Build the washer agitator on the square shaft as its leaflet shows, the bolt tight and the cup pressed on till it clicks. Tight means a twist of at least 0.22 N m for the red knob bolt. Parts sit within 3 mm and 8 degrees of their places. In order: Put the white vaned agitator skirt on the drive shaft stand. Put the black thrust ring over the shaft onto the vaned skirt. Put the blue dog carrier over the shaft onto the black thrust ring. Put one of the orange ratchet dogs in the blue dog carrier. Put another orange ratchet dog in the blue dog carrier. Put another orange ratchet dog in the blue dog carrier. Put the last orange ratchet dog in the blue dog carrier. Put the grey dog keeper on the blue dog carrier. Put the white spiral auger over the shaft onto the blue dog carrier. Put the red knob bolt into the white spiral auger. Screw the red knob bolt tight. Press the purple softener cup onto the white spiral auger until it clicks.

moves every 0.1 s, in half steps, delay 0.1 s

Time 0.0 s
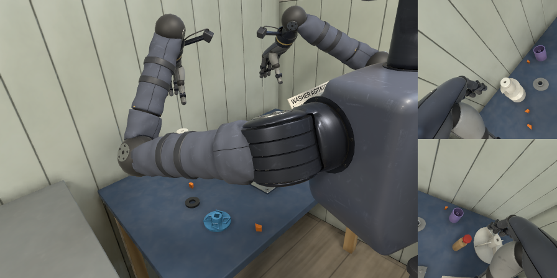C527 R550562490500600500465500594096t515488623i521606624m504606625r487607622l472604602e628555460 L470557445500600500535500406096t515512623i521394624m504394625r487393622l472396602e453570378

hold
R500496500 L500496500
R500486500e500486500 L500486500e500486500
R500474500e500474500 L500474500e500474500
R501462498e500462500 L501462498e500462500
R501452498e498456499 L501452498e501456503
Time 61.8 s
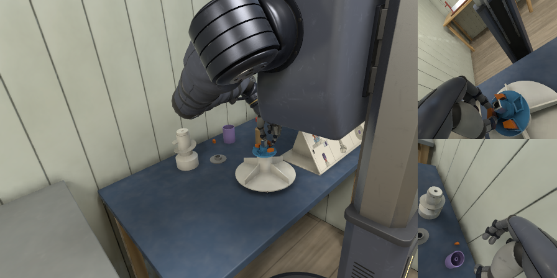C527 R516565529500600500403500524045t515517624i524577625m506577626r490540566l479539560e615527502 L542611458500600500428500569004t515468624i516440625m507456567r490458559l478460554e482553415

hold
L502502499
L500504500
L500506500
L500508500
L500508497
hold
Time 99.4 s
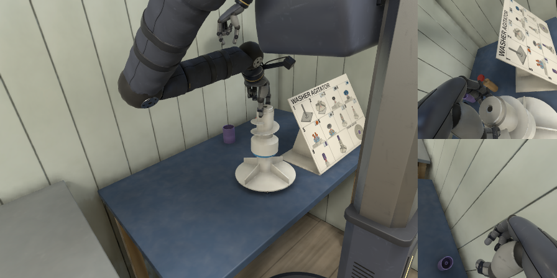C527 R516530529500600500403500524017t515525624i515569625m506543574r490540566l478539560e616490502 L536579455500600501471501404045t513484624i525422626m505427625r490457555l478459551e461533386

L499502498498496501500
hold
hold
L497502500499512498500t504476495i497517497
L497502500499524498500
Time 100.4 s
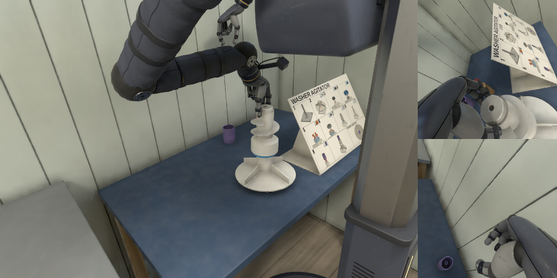C527 R516531529500600500403500524017t515525624i515569625m506543574r490540566l478539560e616490502 L536579455500600501452501412043t515483624i525422626m505429624r490457555l478459551e456527388

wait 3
Lt500489498i499509499m500503499
L499500498t501500500i500501500m500501500
Lt500502500i500498500m500498500
Lt500503500i500497500m500497500
L503500497500492500500t500503500i500497500m500496500
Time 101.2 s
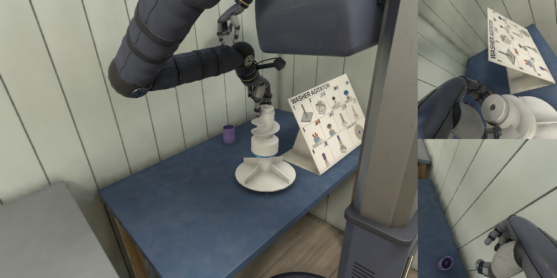C527 R516530529500600500403500524017t515525624i515569625m506543574r490540566l478539560e616490502 L536579455500600500449501414047t516485624i524419626m505428625r490457555l478459551e456527388

L509502495500482500500t500507500i500493500m500489500r500501502l500501501
L513502494500478500500t500510500i499488499m500485500r500502506l500501504
L512502495500480500500i499488499r500501505l500501503e519518497
L507500496500488500500i499495500m501493501r500503505l500501506
Li500502500r500501505
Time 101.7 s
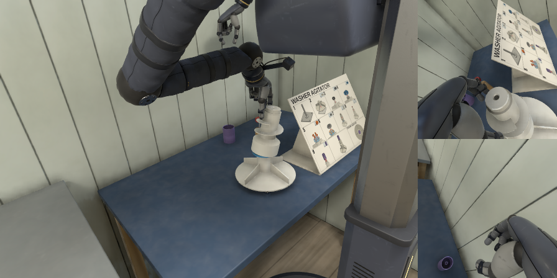C527 R516530529500600500403500524017t515525624i515569625m506543574r490540566l478539560e616489502 L538579454500600500463500407072t515495624i523405625m506412625r490459561l478460555e460531387

L500500500i500505500r500500502l500500502
Li500504500r500500502l500500502
L503500500501500502500t500503500i500499500m500497500r500500502
L511502501499500508500r500500502
L521506500500500516500
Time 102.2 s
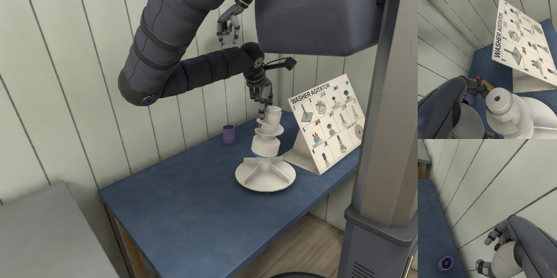C527 R516530529500600500403500524017t515525624i515569625m506543574r490540566l478539560e616489502 L539580454496600500464499407075t515498624i523408625m506409626r490460565l478460559e462532389

L530506501500500521500r500500501
L531508500499500524500
L526506499500500521500
L519506497500500516500
L509504498499500508500
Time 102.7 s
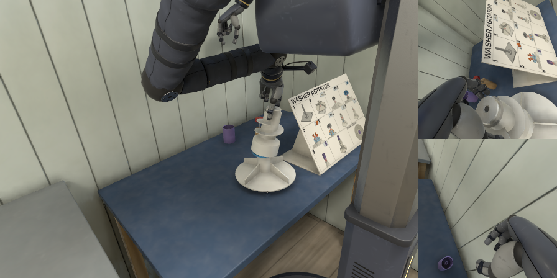C527 R516530529500600500403500524017t515525624i515569625m506543574r490540566l478539560e616489502 L545581454480598500465493407076t515499624i523408625m506408626r490460566l478460559e472533397

hold
hold
Lt500495500i500505500m500504500
Lt500494500i500506500m500505500
hold
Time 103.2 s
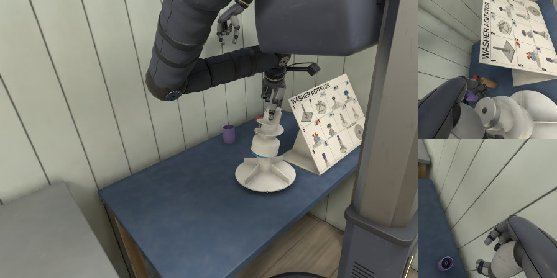C527 R516530529500600500403500524017t515525624i515569625m506543574r490540566l478539560e616489502 L545581454479598499465492407067t515495624i523413625m506412626r490460566l478460559e473533397

Lt500495500i500505500m500505500
Lt499495500i500506500m500505500
Lt499495500m500505500
Lt500495500i500505500m500505500
Lt500496500i500505500m500505500
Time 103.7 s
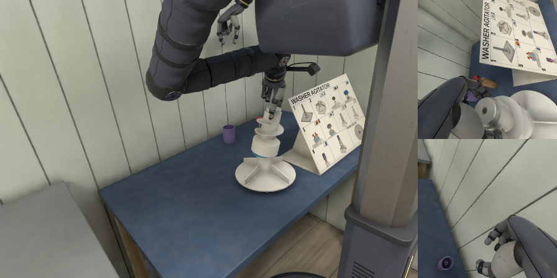C527 R516530529500600500403500524017t515525624i515569625m506543574r490540566l478539560e616489502 L545581454479598499465492407055t515489624i523419625m506418626r490460566l478460559e473533397

Lt500496500i500505500m500506499
Lt500501500i500499500m500506499
Lt500493500i500503500m500503499r500500499l501500500
Lt501484498i499506499m500506498r500500497l501500498
Lt502476496i499511499m500509498
Lr500500497l501500497
